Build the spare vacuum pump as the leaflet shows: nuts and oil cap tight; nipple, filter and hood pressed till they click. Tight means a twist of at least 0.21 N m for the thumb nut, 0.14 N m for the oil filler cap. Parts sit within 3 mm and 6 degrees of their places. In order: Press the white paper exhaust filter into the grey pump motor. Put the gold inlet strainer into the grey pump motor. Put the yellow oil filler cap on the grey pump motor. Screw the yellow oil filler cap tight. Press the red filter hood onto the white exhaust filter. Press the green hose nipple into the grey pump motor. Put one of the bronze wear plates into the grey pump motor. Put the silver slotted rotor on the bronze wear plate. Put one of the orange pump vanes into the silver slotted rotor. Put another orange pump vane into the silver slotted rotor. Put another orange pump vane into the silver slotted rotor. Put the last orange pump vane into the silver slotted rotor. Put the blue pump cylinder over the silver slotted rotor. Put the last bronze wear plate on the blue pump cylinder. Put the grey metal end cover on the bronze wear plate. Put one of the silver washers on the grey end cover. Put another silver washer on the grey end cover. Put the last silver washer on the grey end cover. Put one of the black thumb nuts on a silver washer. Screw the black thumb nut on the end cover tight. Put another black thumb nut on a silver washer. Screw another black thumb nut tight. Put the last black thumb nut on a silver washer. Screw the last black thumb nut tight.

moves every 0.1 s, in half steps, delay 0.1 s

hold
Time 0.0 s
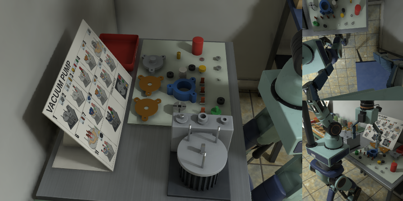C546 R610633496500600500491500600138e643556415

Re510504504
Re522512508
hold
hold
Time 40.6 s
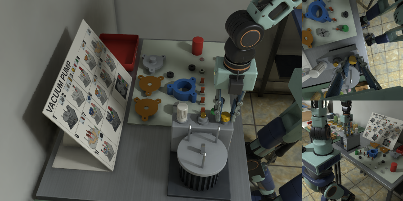C546 R547675397500600499596500473026e613548411

R497502500500590500500
R496502499500584500500
R496502499500570500500
R496502499500552500500
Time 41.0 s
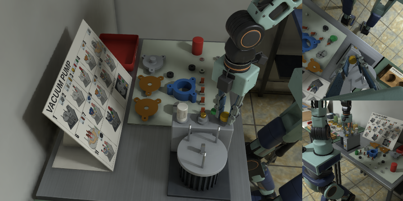C546 R548675396500600500561500421026e613548411

R496502499500536500500
R496502499500520500500
hold
hold
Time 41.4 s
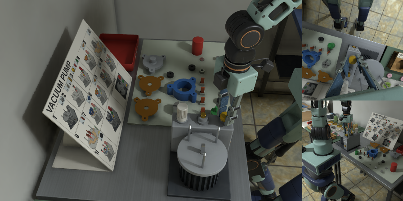C546 R548675396500600500542500409026e613548410

hold
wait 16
R500500500500500500515
hold
hold
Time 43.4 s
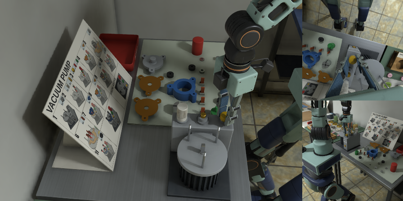C546 R548675396500600500542500409033e613548410

hold
hold
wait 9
R500500500500488500500
R500500500500464500500
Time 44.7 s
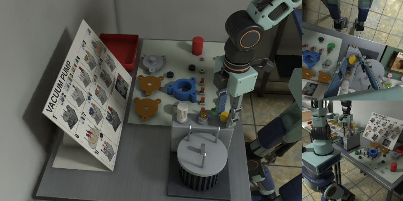C546 R548675396500600500543500410041e613548410

R500500500500446500500
R498500499500440500500
R500500500500440500500
R499500502500438500500
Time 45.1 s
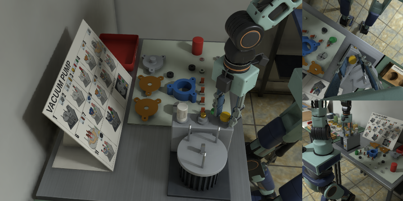C546 R547675396500600500575500434041e612548411

R500500500500438500500
R500500500500440500500
R502500501500440500500
R500500500500438500500
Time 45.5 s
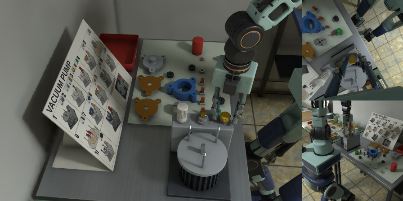C546 R547675396500600500595500469041e612548411

R500500500500438500500
R500500500500440500500
R500500500500440500500
R500500500500440500500
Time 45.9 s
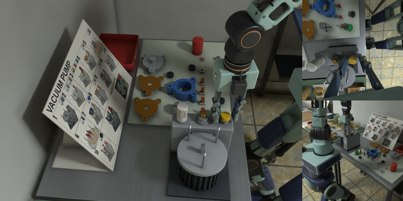C546 R547675397500600500598500520041e613548411

R500500500500438500500
R500500500500438500500
R500502500500440500500
R500502500500440500500
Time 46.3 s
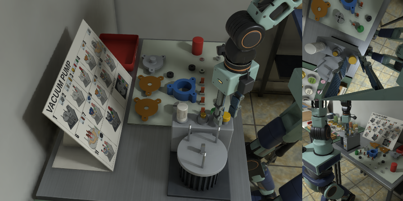C546 R547675396500600500578500562041e613548412

R500500500500440500500
R500500500500440500500
R500500500500438500500
R500500500500440500500
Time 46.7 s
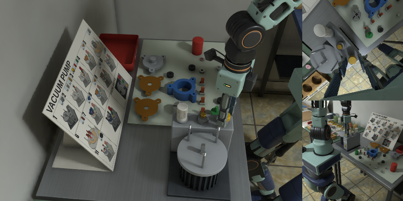C546 R547675396500600500547500588041e613548412

R500500500500440500500
R500500500500440500500
R500500500501438498500
R500500500501440498500
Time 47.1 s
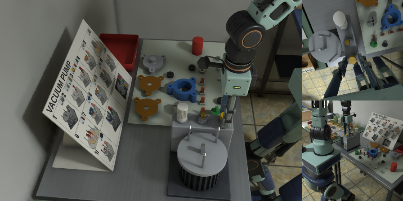C546 R547675396500600500496500600041e612548412

R500500500500440500500
R500500500500450500500
R500500500500474500500
hold
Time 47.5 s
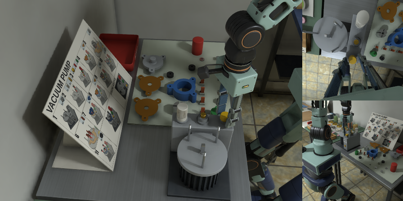C546 R547675396500600500458500591041e612548412

hold
hold
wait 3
R500500500500500500460
R500500500500500500460
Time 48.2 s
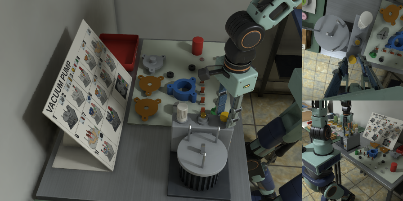C546 R547675396500600500458500591041e612548412

R500500500500500500460
hold
hold
hold
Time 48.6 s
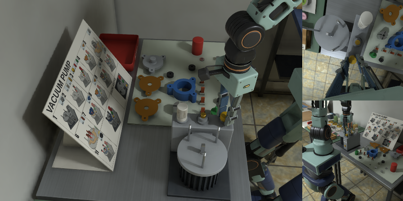C546 R547675396500600500458500591026e612548412

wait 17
R500500500500506500500
R500500500500518500500
R500500500500528500500
R500500500500530500500
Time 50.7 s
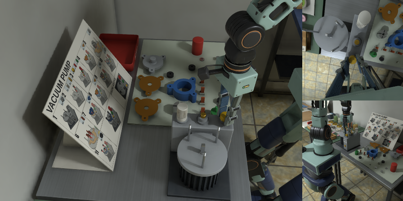C546 R547675396500600500466500594026e612548412

R500500500500532500500
R500500500500532500500
R500500500500530500500
R500500500500530500500
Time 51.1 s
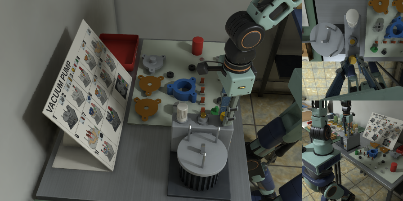C546 R547675396500600500489500599026e612548412

R500500500500530500500
R500500500500530500500
R500500500500530500500
R500500500500530500500
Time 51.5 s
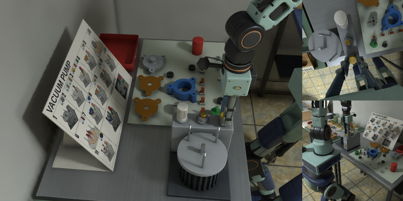C546 R547675396500600500509500600026e612548412

R500500500500532500500
R500500500500530500500
R500500500500530500500
R500500500500530500500
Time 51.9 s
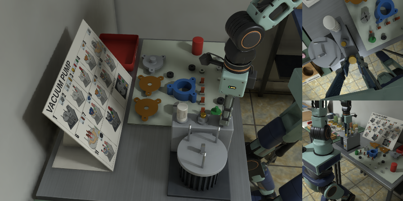C546 R547675396500600500534500594026e612548412

R500500500500532500500
R500500500500530500500
R500500500500524500500
R500500500500512500500
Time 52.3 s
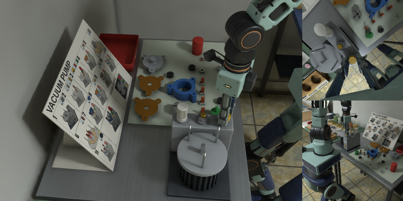C546 R547675396500600500555500584026e612548412

hold
hold
R500500500500514500500
R500500500500546500500
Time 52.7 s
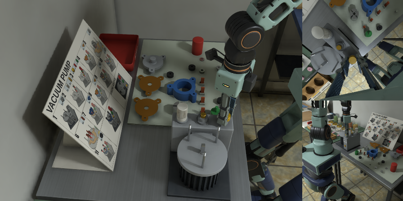C546 R547675396500600500558500581026e612548412

R500500500500568500500
R500500500500576500500
R500500500500576500500
R500500500500576500500
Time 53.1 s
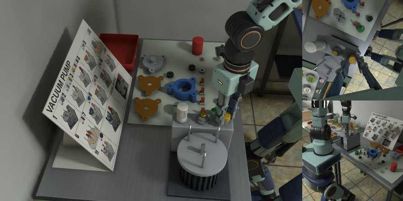C546 R547675396500600500590500543026e612548412

R500500500500576500500
R500500500500576500500
R500500500500576500500
R500500500500578500500
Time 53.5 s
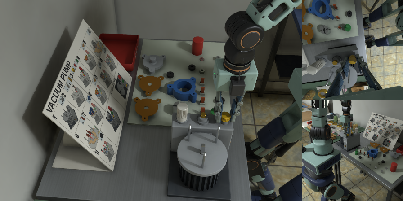C546 R547675396500600500599500487026e612548411

R499500502500578500500
R499500502500578500500
R500500500500562500500
R500500500500532500500
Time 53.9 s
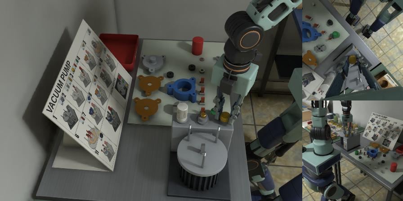C546 R547675396500600500576500435026e612548411

hold
hold
R500500500500500500515
hold
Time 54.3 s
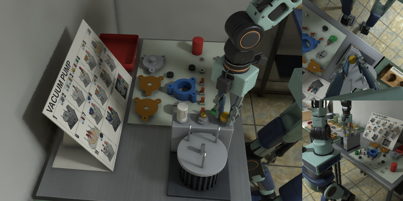C546 R547675396500600500571500429026e612548411

hold
hold
hold
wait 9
R500500500500488500500
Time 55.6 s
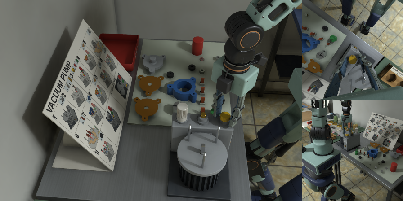C546 R547675396500600500571500429041e612548411

R500500500500464500500
R500500500500446500500
R500500500500440500500
R500500500500440500500
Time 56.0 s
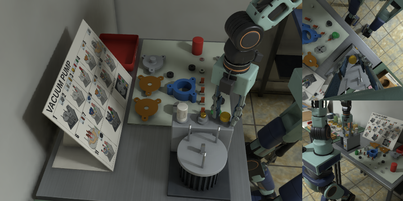C546 R547675396500600500585500448041e612548411

R500500500500440500500
R500500500500438500500
R500500500500438500500
R500500500500440500500
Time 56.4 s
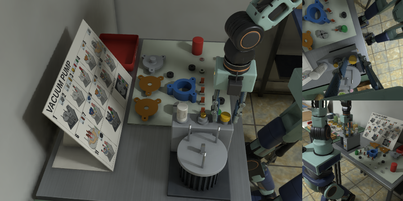C546 R547675396500600500600500498041e612548411

R502500501500440500500
R500500500500440500500
R500500500500438500500
R500500500500438500500
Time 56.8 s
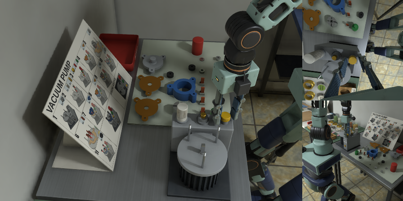C546 R547675396500600500591500542041e612548412

R500500500500438500500
R500500500500440500500
R500500500500440500500
R500500500500438500500
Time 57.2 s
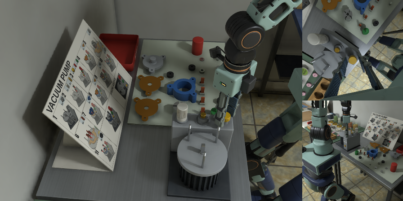C546 R547675396500600500562500579041e612548412

R500500500500440500500
R500500500500440500500
R500500500500438500500
R500500500500438500500
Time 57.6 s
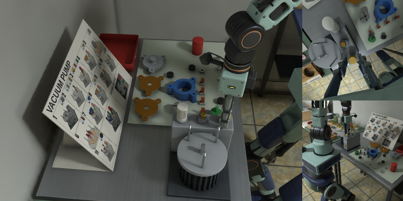C546 R547675396500600500520500598041e612548412

R500500500501440498500
R500500500501440498500
R500500500500440500500
R500500500500440500500
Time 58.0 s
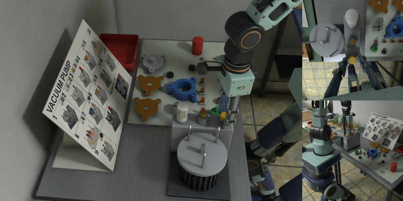C546 R547675396500600500474500597041e612548413

R500500500500438500500
R500500500500438500500
R500500500500450500500
R500500500500476500500
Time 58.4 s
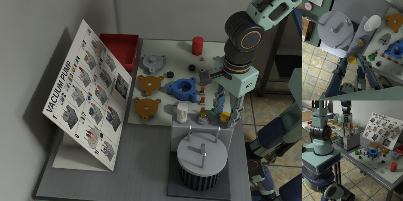C546 R547675396500600500434500575041e612548413

R500500500500494500500
hold
hold
R498500499
hold
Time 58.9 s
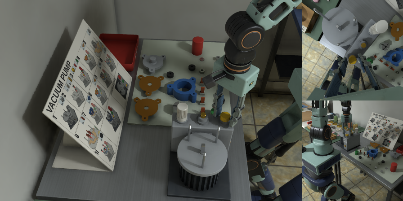C546 R547675396500600500429500571041e612548413

hold
hold
R500500500500500500460
hold
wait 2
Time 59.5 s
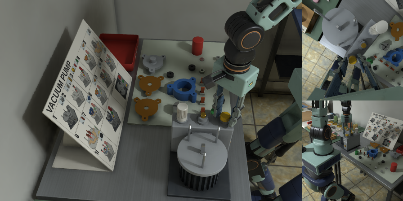C546 R547675396500600500429500571029e612548413

hold
hold
hold
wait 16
R500500500500514500500
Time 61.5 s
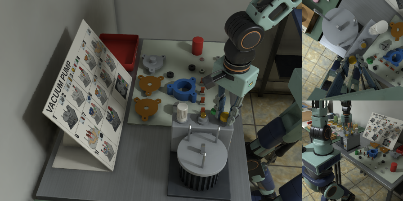C546 R547675396500600500429500571026e612548413

R500500500500546500500
R500500500500570500500
R500500500500578500500
R500500500500580500500
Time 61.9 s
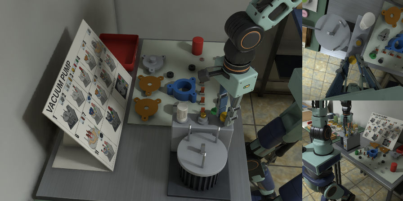C546 R547675396500600500467500595026e612548413

R500500500500580500500
R500500500500580500500
R500500500500578500500
R500500500500578500500
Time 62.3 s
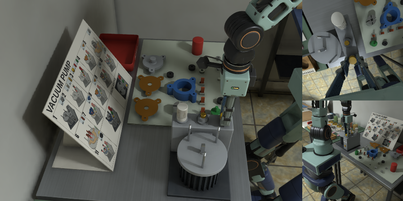C546 R547675396500600500520500598026e612548412

R502500501500578500500
R502500501500578500500
R500500500500578500500
R500500500500580500500
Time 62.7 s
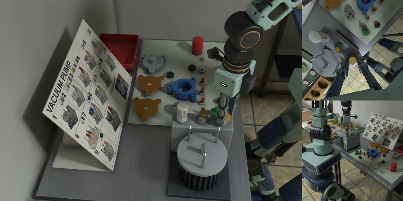C546 R547675396500600500576500565026e612548412

R500500500500580500500
R500500500500580500500
R500500500500578500500
R500500500500580500500
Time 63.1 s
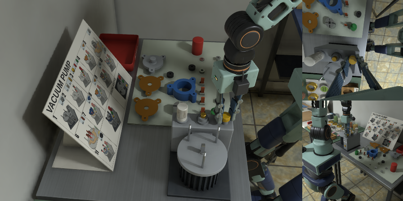C546 R547675397500600500599500510026e612548412

R500500500500578500500
R500500500500578500500
R500500500500580500500
R500500500500580500500
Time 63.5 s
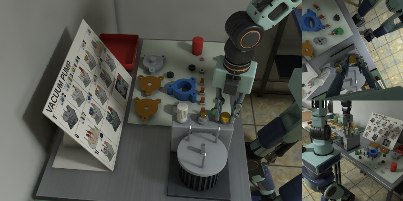C546 R547675397500600500588500452026e612548412

R500500500500564500500
R500500500500532500500
R500500500500508500500
hold
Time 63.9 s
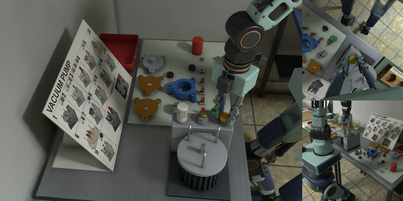C546 R548675396500600500571500429026e612548412

hold
R500500500500500500515
hold
hold
hold
